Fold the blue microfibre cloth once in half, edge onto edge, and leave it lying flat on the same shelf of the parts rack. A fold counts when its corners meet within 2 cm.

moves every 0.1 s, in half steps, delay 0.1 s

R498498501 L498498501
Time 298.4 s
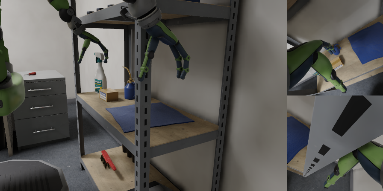C514 R514525407500600500586500551118t515472641i523610644m506610644e424414357 L433525534500600500414500449118t515527641i523390644m506390644e354398497

hold
R498500501
R498504501e500508500 Le495506493
R498510501e500512500
R498514501e498518501 Le488516486
R498518501e500522500 Le484518483
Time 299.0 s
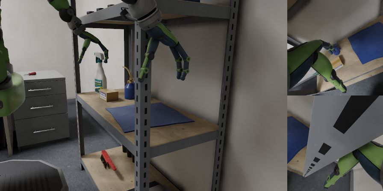C514 R514526407500600500586500551118t515472641i523610644m506610644e424415357 L433526534500600500414500449118t515527641i523390644m506390644e353399496

R496522502e500526500 Le483522479
R496526502e500530500 Le481526475
R498530501e500532500 Le479530474
R498534501e500536500 L498496501e477534471
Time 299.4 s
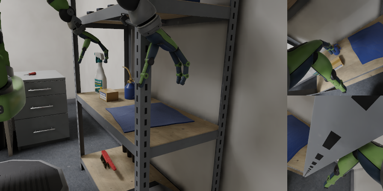C514 R514530407500600500586500551118t515472641i523610644m506610644e424420357 L434525534500600500414500449118t515527641i523390644m506390644e350403492

R498536501e500540500 Le476538469
R498540501e499544498 Le476542467
R498544501e499548498 Le474546468
R498546501e500550500 Le474550468
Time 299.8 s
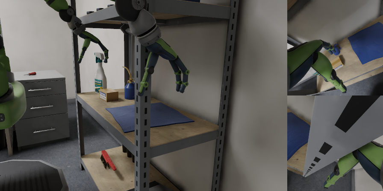C514 R514537407500600500586500551118t515472641i523610644m506610644e424427357 L434525534500600500414500449118t515527641i523390644m506390644e346410487

R497550499e500552500 Le474552468
R497550499e500552500 Le474554469
R498554501e500554500 Le475554471
R498554501e502556499 Le478556472
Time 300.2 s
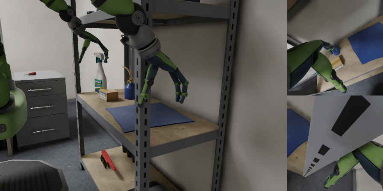C514 R514546406500600500586500551118t515472641i523610644m506610644e424436357 L434525534500600500414500449118t515527641i523390644m506390644e341419482

R496556502e503556501 Le479556474
R496556502e503554501 Le479556476
R498558501e503554501 Le480556478
R498558501e504556500 Le483556479
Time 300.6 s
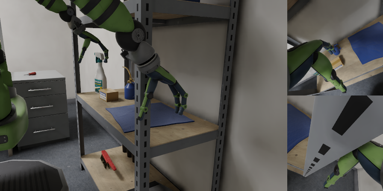C514 R514556407500600500586500551118t515472641i523610644m506610644e425445357 L434525534500600500414500449118t515527641i523390644m506390644e337428478

R497554499e502554499 Le483556481
R498550501e500552500 Le484556483
R498550501e500552500 Le485556485
R498550501e500554500 Le486556486
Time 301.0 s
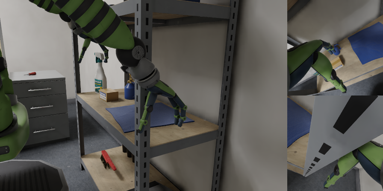C514 R514565407500600500586500551118t515472641i523610644m506610644e425454357 L434525534500600500414500449118t515527641i523390644m506390644e335437475

R498552501e500554500 Le488556487
R498550501e500554500 Le489556489
R498550501e500554500 Le489556489
R498546501e497554499 L498500501e490556491
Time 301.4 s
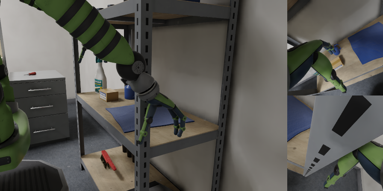C514 R514574407500600500586500551118t515472641i523610644m506610644e425463357 L434525534500600500414500449118t515527641i523390644m506390644e333447474

R498544501e496552500 Le492556492
R498540501e493552499 Le492556492
R497538499e496548500 Le493550494
R498534501e497542499 Le496542495
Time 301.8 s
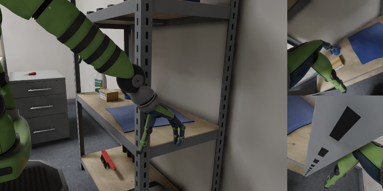C514 R514582407500600500586500551118t515472641i523610644m506610644e424472357 L434525534500600500414500449118t515527641i523390644m506390644e331456472

R500530500e500534500 Le497534497
R500528500e502530499 Le497530499
R500524500e500526500 Le497526499
R498520501e500522500
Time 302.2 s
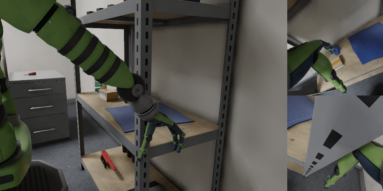C514 R514587407500600500586500551118t515472641i523610644m506610644e424477357 L434525534500600500414500449118t515527641i523390644m506390644e331461472

R498514501e500516500
R498510501e500512500 L498500501
Re500508500
hold
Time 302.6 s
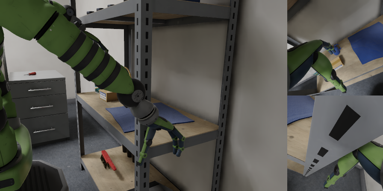C514 R514590407500600500586500551118t515472641i523610644m506610644e424480357 L434525534500600500414500449118t515527641i523390644m506390644e331464472

hold
hold
R491496482494508502500t500503501i500497500m500497500 L496510495501500497500t500498501i500503500m500503500
R482492462489516505500t500508502i500492500m500492500 L494520492500502496500t500493502i500508500m500508500
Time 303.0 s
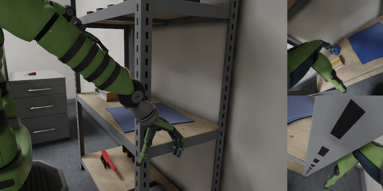C514 R514590406499600500587501550118t515473641i523610644m506610644e424479358 L434526534500600500414500449118t515527641i523390644m506390644e330464472

R470482443483526507500t500510502i500488500m500488500 L492530486501504493500t500489502i500512500m500512500
R459476432481532506500t500510503i500488500m500488500 L493536483501504491500t500490502i500512500m500512500
R448470431479538502500t500510501i500488500m500488500 L498544479501506491500t500492503i500512500m500512500
R435464436480538499500t500510500i500488500m500488500 L502550480501506491500t500490500i500512500m500512500
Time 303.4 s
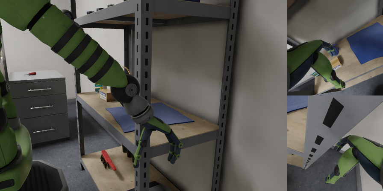C514 R508588395495599490594508534095t515485644i523595644m506595644e416472367 L433531531504600501413504451096t515516644i523405644m506405644e327464472

R416456453482538494500i500488500m500488500 L511556478500508494500t500492499i500512500m500512500
R398448468485536489500t500505500i500488500m500488500 L517562478496508495500i500512500m500512500
R383446494491528489500t500505501i500488500m500488500 L526566479495510498500t500495500i500512500m500512500
R378448520496516491500i500488500m500488500 L532566478494510500500t500493499i500512500m500512500
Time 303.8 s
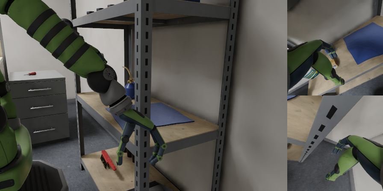C514 R493580388497598482599505514074t515491646i523579644m506580644e397462380 L436542528507600499411506455075t515510645i523421644m506420644e328463476

R390458539504502498500t500508499i500488500m500488500e373478550 L533558480496510500500t500491499i500512500m500512500
R409470548508490503500t500506500i500489500m500489500e399494507 L531550481496508500500t500493501i500511500m500511500
R425478555513484510500t500509501i500495500m500495500e426504472 L529544482496506500500t500490501i500505500m500505500
R437484567515476515500t500511501i500497500m500496500e453512448 L531546481496506502500t500488502i500503500m500504500
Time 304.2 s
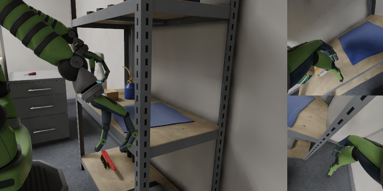C514 R476574395498599485599504515050t515501645i523566644m506566644e378460386 L442551524506600496408504460050t515499645i523434644m506434644e334462481

R447488580515472520500t500512501 L535548479496504502500t500488501
R465492603514470523500t499512501 L538552478496504502500m500501500
R483498622509472522500t500506501i500495499m500497499 L541552474t500493501i499506498m500503499
R507502633502478516500t500501500i500499500m500499500e591504484 L541552474496502502500t500499500i500501500m500501500
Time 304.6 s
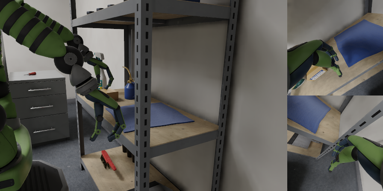C514 R469572411489599491594514531034t515515647i523564644m506564644e378461378 L448560520504600494408502462036t515486646i523436644m506436644e342462484

R528506636497484510500t500503501i500499500 L541550472t500498500i500501500
R547506634495492498500t500512501i499495498m500498499 L539546473t500488501i500505499m500503499
R556508631494498490500t500499500i500501500m500501500 L539542473t500499500i500498500m500499500
R559506623497502482500t500499499 L535540475t500500499
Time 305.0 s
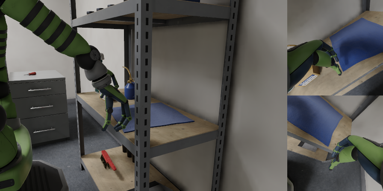C514 R475574433487598487591517537025t515522648i523560642m506562643e398463378 L455568516503600493407501463025t515479647i523440643m506438643e351465483

R559504612500504474500 L533538476498500501500t500504499
R548500591504504472500 L528532480
R534500568505502474500i500501500 L523524482
R519498542 L513514490
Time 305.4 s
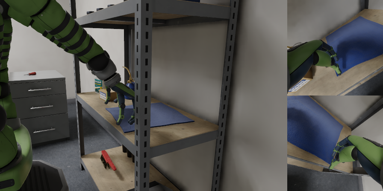C514 R484575449500599488593504535032t515518647i523564644m506564644e415467379 L460574512503600493407500462032t515482647i523435643m506436644e358468482

R508498520503500490500
L500502500499498498500
R499498503
R498498501
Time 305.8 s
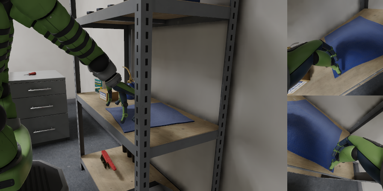C514 R486575452504599489594500535032t515518647i523564644m506564644e417468379 L461575511503600493408500462032t515482647i523435643m506436644e359468482

L498498501500500500500
hold
hold
R497496499
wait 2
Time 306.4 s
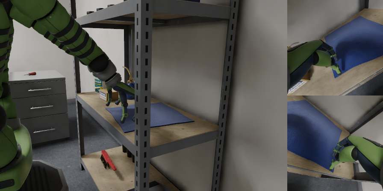C514 R486574452504599489594500535032t515518647i523564644m506564644e417468379 L461575511503600493408500462032t515482647i523435643m506436644e359468482

hold
R498500501
R496512502503498501500 L498512501503500501500
R496526500507498501500 L498526501
R497534497 L497534499504498500500
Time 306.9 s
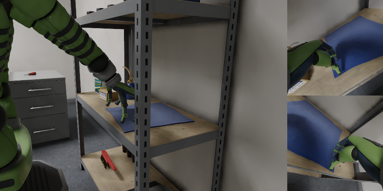C514 R486576452504599490593500536032t515518647i523564644m506564644e417468379 L461577511503600494408500462032t515482647i523435643m506436644e360469481

R497532497 L497532499
R497526499 L497526499
R499520498 L498520501500500500500
R500514500 L498514501
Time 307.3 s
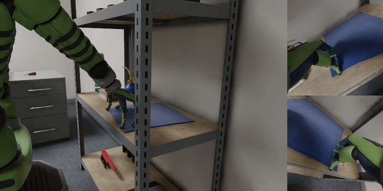C514 R485581452504600492593500536032t515518647i523564644m506564644e420469379 L461581511503600495408501461032t515483647i523435643m506436643e362470481

R499512498 Lt499500500
R497508499
R497506499 L496506500
hold
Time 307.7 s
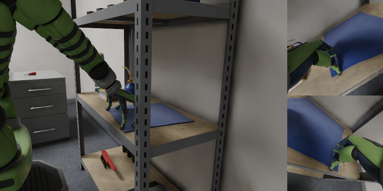C514 R485581452503600492593500536032t514518646i523564643m506564644e421469379 L461581511503600494408500461032t515483647i523435643m506436643e363470482

hold
Ri500500501
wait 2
R499504498t501505500i500495500m500495500 Lt499495500i500504500m500505500
R497502499i500494500 L496504502t500495500
Ri500494500m500495500 Li500504500m500505500
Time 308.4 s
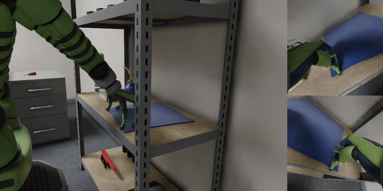C514 R485581452503600492593500536028t514518646i523562644m506562644e421469379 L461581511503600494408500461029t515482647i523437644m506438644e362470482

Rt500505500i500494500m500495500 L498502501t500495500i500504500m500505500
R500500500t500505500i500494500m500495500 Lt500495500i500504500m500505500
Rt500505500i500494500m500495500 Lt500495500i500504500m500505500
R499502498t501505500i500494500m500495500 Lt500495500i500504500m500505500
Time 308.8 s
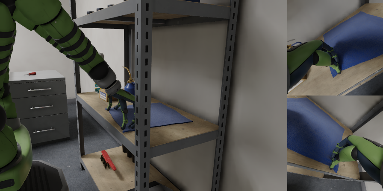C514 R485581452503600492593500536017t514523646i523554644m506555644e421469379 L461581511502600494408500461020t515478647i523442643m506444644e362470482

Rt501505500i500494499m500495500 L498504501t500495500i500504500m500505500
Rt501505500i500494499m500495500 Lt500495500i500504500m500505500
Rt500505500i500494500m500495500 L498502501t500495500i500504500m500505500
Rt501500500i500494500m500495500 Lt499495500i500504500m500505500
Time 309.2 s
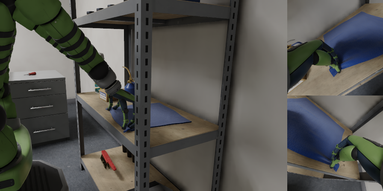C514 R485581452503600492593500536009t515526646i524549644m506550644e420469379 L461581511503600495408500461012t515475646i523447644m506450644e362470482

Rm500494500 Li500505500m500506500
Ri499499499m500494500 L498504501t499500500i500505500m500506499
Ri499498499m500497500 Li500506500m500502499
Rt501514500i497490495m500497497 Li500506500
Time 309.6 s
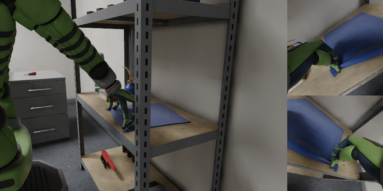C514 R486581452504600492593500536005t515525646i524546645m506544645e420469379 L461581511503600495408501461008t515475646i523451644m506453645e362470482

Rt502528498i495482491m499494495 Li500507499
Rt503541494i493478487m499490493 Lt500495500i499503498m500503498
Ri494479488 Lt501480499i497510494m500508496
Rm500490494 Lt502466496i494517490m499512494
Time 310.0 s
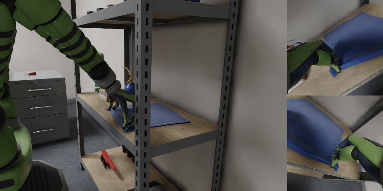C514 R485581452503600492593500536000t514529646i523542643m505543643e420469379 L461581511503600495408501461005t515475646i523456644m506454644e362470482

Rt504539493m500489494 Lt503460494i494520488m499512494
Ri493479488 Lt503460494i492520489m499512495
hold
Li493520489
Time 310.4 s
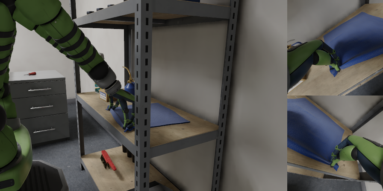C514 R485581452504600492593500536000t514529646i523541643m507543643e420469379 L461581511503600495408500461000t514472646i525458643m506457643e362470482

Rm498489494 Li492520489m499512494
hold
hold
Lt504460493
R500500500 L497500503
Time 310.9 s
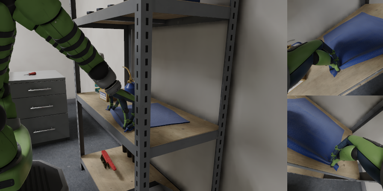C514 R485581452504600492593500536000t514529646i523541643m506543643e420469379 L461581511503600494408500461000t513472646i523458643m504457643e362470482

R503484501501498497500 L500486504503500497500
R505466502502498495500 L504466505506498493500
R516442507503498492500 L512444508509498485500i493520488
R523428510503498492500 L519430509511498478500
R537424517505498491500 L530426516512500471500
